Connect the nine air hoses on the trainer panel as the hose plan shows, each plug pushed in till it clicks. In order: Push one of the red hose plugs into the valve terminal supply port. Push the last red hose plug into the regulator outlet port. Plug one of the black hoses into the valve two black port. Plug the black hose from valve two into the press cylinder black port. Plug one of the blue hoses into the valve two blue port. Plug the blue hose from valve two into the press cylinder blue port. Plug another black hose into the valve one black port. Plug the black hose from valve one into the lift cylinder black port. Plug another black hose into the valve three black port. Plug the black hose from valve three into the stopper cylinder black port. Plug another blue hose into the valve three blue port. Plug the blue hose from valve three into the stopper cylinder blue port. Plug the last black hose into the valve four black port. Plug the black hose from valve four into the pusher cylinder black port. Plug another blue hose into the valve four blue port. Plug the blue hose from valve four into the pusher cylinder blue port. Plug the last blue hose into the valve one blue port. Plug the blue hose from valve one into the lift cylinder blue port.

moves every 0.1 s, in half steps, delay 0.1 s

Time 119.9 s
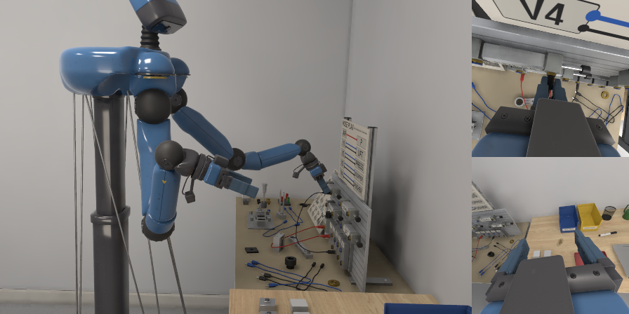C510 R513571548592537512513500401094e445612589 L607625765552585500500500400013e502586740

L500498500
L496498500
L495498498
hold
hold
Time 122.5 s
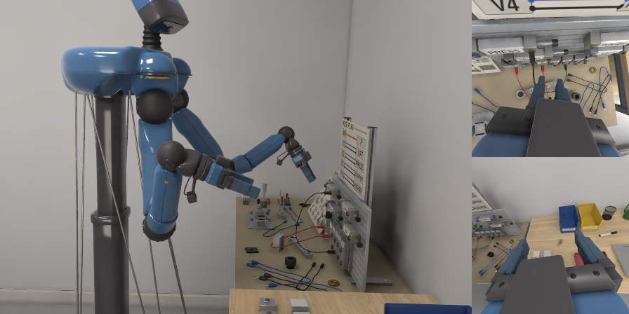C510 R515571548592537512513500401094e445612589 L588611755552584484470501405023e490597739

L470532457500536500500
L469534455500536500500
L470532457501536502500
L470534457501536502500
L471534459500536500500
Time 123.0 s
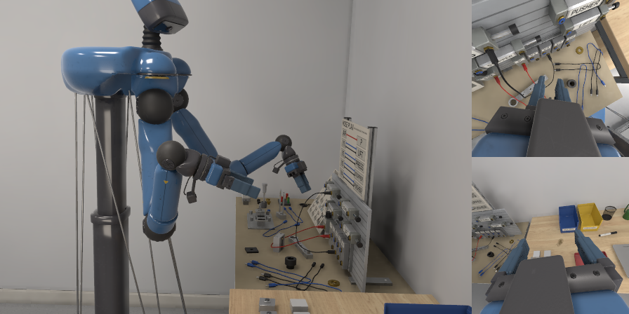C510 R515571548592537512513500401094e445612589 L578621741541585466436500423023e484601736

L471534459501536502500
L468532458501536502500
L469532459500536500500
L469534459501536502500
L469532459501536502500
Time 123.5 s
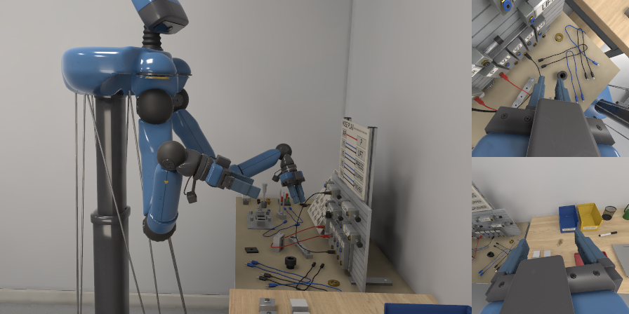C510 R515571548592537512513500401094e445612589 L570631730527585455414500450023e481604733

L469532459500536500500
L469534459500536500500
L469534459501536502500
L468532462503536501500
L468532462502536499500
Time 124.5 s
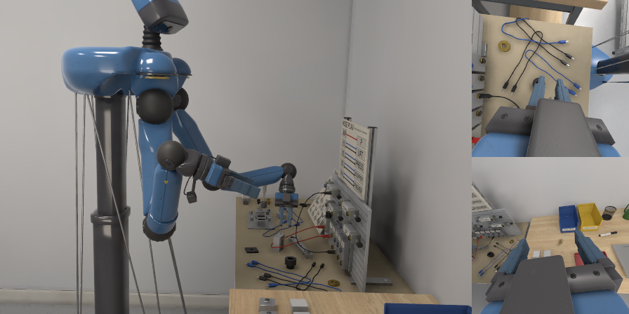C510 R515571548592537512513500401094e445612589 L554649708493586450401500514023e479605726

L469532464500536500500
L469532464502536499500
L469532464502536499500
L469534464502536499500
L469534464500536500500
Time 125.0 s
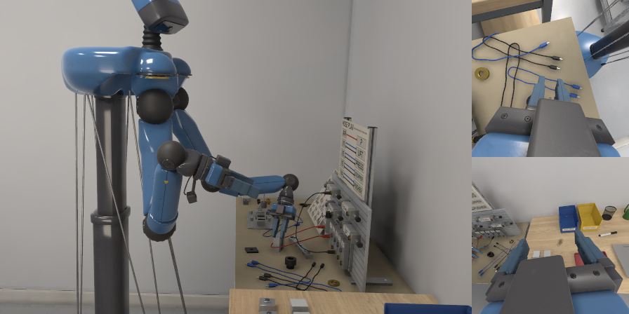C510 R515571548592537512513500401094e445612589 L545659697475587457414500550023e479606720

L470532466500536500500
L472532465502536499500
L472532465502536499500
L472532465502534499500
L472532465501534497500
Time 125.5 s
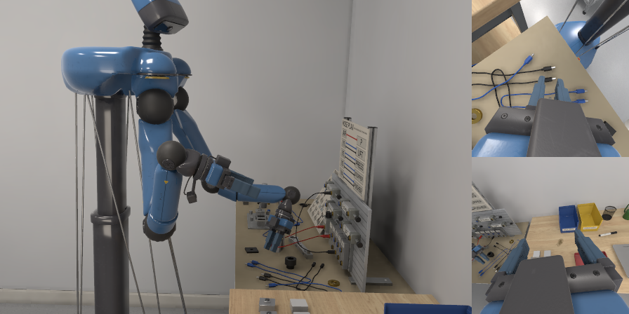C510 R515571548592537512513500401094e445612589 L537668688463587468434500575023e480605715

L472532465499536498500
L472532465500536500500
L473532467502536499500
L473532468499534498500
L481524474499526498500
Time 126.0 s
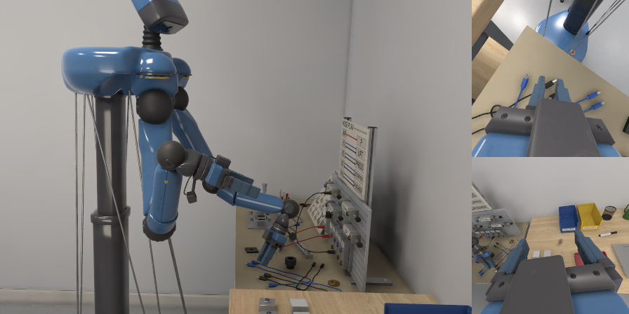C510 R515571548592537512513500401094e445612589 L529677678455588483463500593023e481604708

L487516482499518498500
L492508493500510500500
L496502497
hold
hold
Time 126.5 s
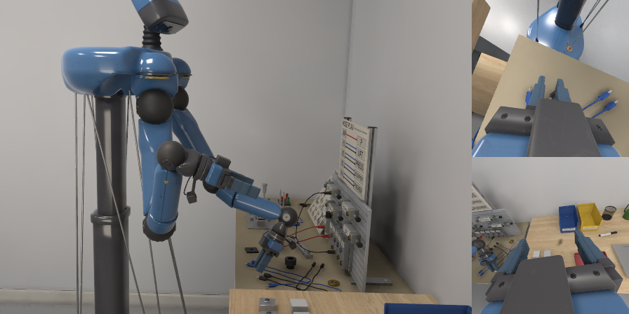C510 R515571548592537512513500401094e445612589 L526681674454588490478500598023e482603705

hold
B505498500
B513494500
B521490500
B526488500
B527487500
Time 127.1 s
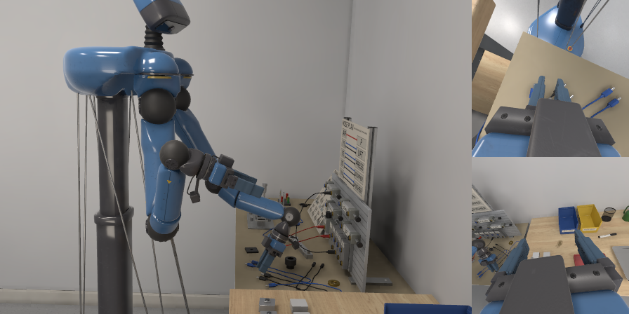C510 R518571546592537512513499401094e450612587 L530681672454588489478500597023e487603703

B523489500
B516492500
hold
hold
hold
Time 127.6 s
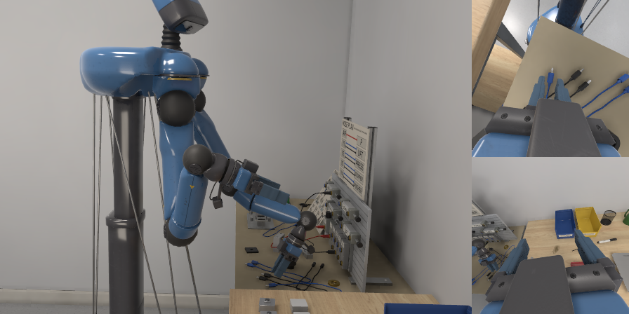C510 R532572540592538512513500401094e461612581 L543682666453588490478500597023e498603697

hold
hold
hold
hold
hold
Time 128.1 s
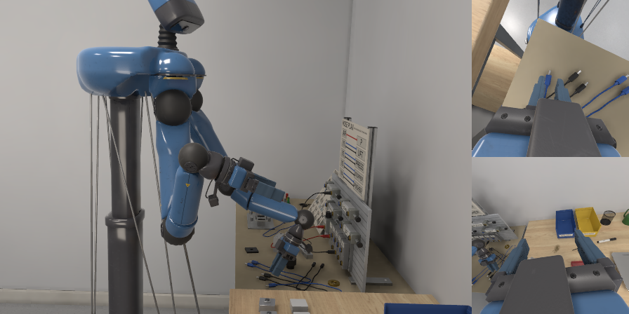C510 R530572541592538512513500401094e460612582 L542681667454588489478500597023e497603698

hold
hold
L495516498500502500500
L494536496
L496540497500502500500
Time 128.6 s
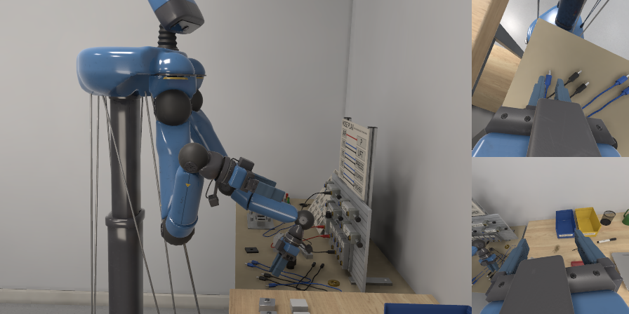C510 R529571541592537512513499401094e460612582 L541683667454588490478500598023e498602697

L497534499
L497528499
L500522500
L498512501
hold
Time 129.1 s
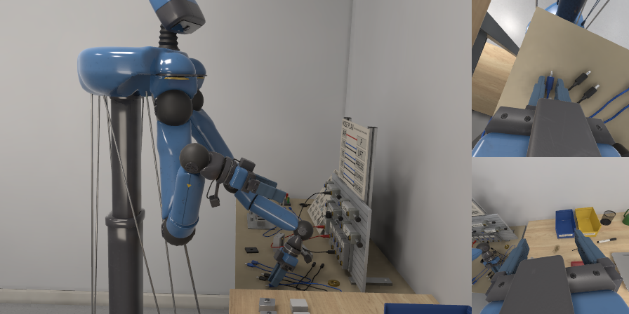C510 R530571541592537512513500401094e460612582 L540692666453588490479500598023e503599695

hold
L502500499499500498476
hold
hold
hold
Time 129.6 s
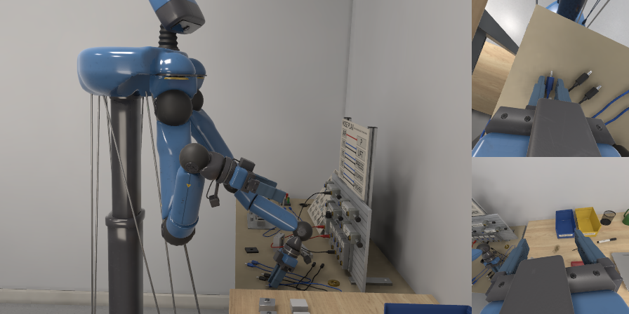C510 R530571541592537512513500401094e460612582 L540692666454588490479501598023e502599695

hold
hold
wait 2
L500478500503498496500
L503452501503494492500
L501434502503492488500
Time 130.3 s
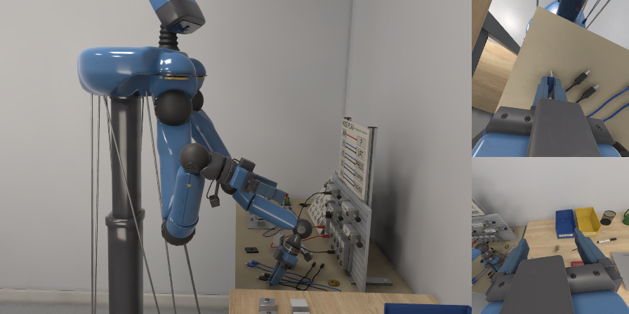C510 R530571541592537512513500401094e460612582 L540689666456589490478500598013e500601696

L500420500504490485500
L506410495504486485500
L514404484504482489500
L526408467503478496500
L540422445497474508500
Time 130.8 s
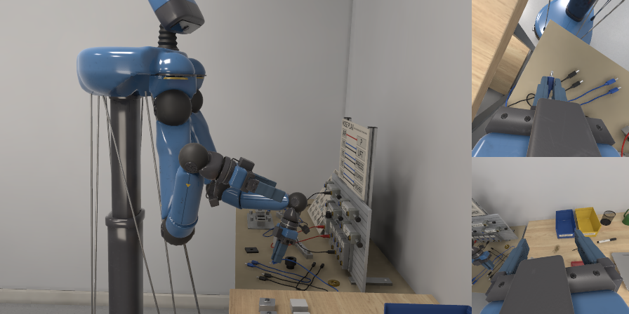C510 R529571541592537512513500401094e460612582 L544663663470595487462501593013e487608699

L551436431493470517500
L555446426491470518500
L554450424488470517500
L551450426486470518500
L543442432485470519500
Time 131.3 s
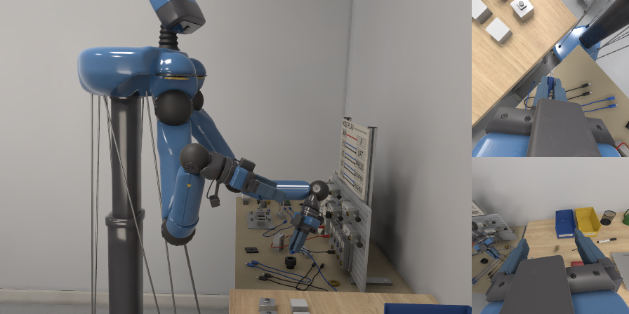C510 R530571541592537512513500401094e460612582 L557649644461588471440500580013e503598692

L531432445482470518500
L516420461480472519500
L501410475478476519500
L494400487479476517500
L493394499480472514500
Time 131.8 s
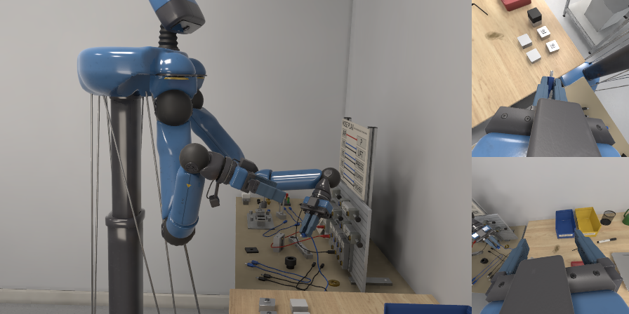C510 R530571541592537512513500401094e460612582 L562628632458573446421500562013e512591691

L495390507481472511500
L496390515483472511500
L498390519487470509500
L502390521487470506500
L500390522485472505500
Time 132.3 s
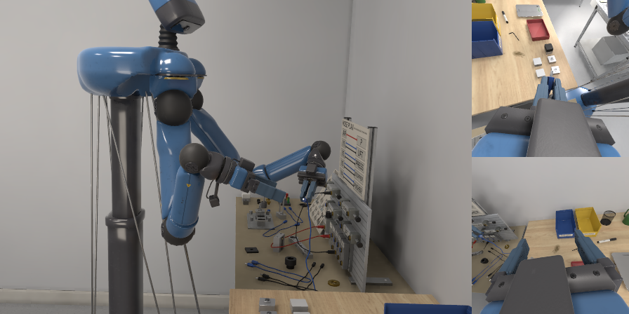C510 R530571541592537512513500401094e460612582 L562594636472559424406500534013e509595698

L499390521485470505500
L497390521486470503500
L493388521486470503500
L489400519486472503500
L486422513489478501500
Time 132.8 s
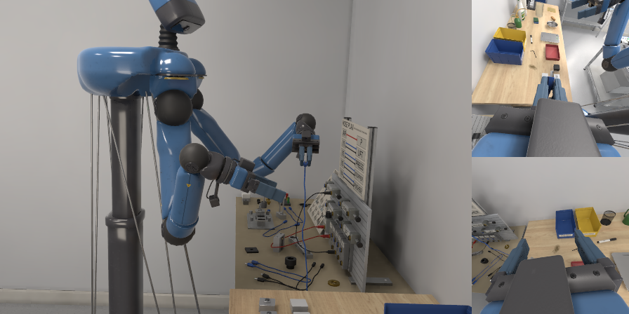C510 R530571541592537512513500401094e460612582 L560565642494548412400500507013e510595703

L487436509491484500500
L486446507493486499500
L488438508491482500500
L491420513488472499500
L494410516488468497500
